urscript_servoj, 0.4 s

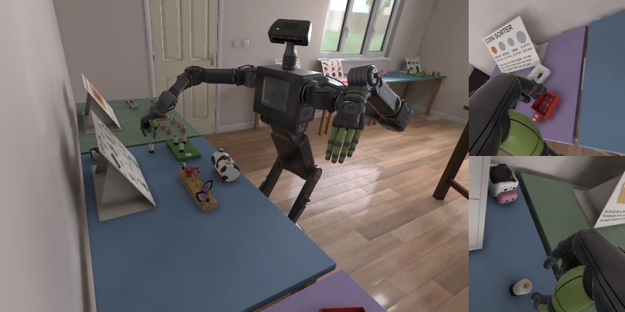R joints 88 47 -100 82 -127 85 -79, 582 -369 96, 0 -1 -100, 50 -87 0, 22, tips 15 21 125, 15 72 125, 6 43 74, -10 40 66, -21 39 60. L joints 72 87 -41 101 73 -84 30, 443 520 331, 8 3 -100, -94 -34 -9, 96, tips 15 12 123, 21 -106 124, 4 -106 125, -13 -107 122, -28 -104 102. Torso joints 454. Base. Camera 1120 835 650, -61 -65 -46, -75 66 6
servoj([1.5326, 0.8182, -1.7395, 1.4386, -2.2181, 1.4769, -1.3736]) # right
rq_move(197) # right
set_thumb([0.015, 0.021, 0.125]) # right
set_index([0.015, 0.072, 0.125]) # right
set_middle([0.006, 0.043, 0.074]) # right
set_ring([-0.010, 0.040, 0.066]) # right
set_little([-0.021, 0.039, 0.060]) # right
servoj([1.2521, 1.5169, -0.7129, 1.7546, 1.2672, -1.4734, 0.5166]) # left
rq_move(0) # left
set_thumb([0.015, 0.012, 0.123]) # left
set_index([0.021, -0.106, 0.124]) # left
set_middle([0.004, -0.106, 0.125]) # left
set_ring([-0.013, -0.107, 0.122]) # left
set_little([-0.028, -0.104, 0.102]) # left
set_torso([0.454])
set_base([0.000, 0.000, 0.0000])

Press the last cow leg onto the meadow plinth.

servoj([1.4723, 0.8034, -1.7553, 1.4208, -2.2573, 1.4183, -1.3321]) # right
set_little([-0.021, 0.039, 0.059]) # right
